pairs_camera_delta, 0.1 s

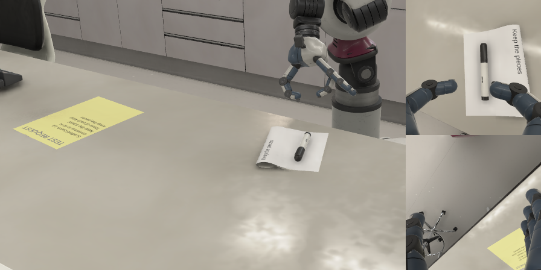R 61 -435 2001, 6 91 42, 12 41 -90, 126, tips 0 -75 145, 23 74 147, 0 74 147, -23 74 147. L 252 -88 1610, -1 98 -21, -89 8 45, 38, tips 0 29 129, 23 -101 131, 0 -27 131, -23 -101 130. Camera 732, -6 -91 -42

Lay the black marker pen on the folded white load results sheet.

R: position x=+0 y=+0 z=-1 rotation rx=+0.0 ry=+0.0 rz=+0.1 | L: position x=+5 y=-26 z=+0 rotation rx=+0.2 ry=+0.0 rz=-0.3 grip=+1 thumb thumb_x=+0 thumb_y=+0 thumb_z=+1 index index_x=+0 index_y=-2 index_z=-2 middle middle_x=+0 middle_y=+0 middle_z=+0 ring ring_x=+0 ring_y=-2 ring_z=-1
